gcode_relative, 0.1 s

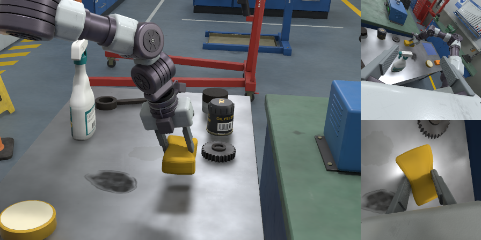R 420 -595 69, 36 2 -93, 61 -76 22, 48. L 320 -84 451, 15 -94 -29, -91 -25 33, 104. Camera -240 -1372 601, 59 70 -41, 77 -64 3

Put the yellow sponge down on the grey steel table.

T1 G91 G1 X-6.8 Y-18.2 Z-2.6 A-0.2 B-0.4 C-1.8 S47.7
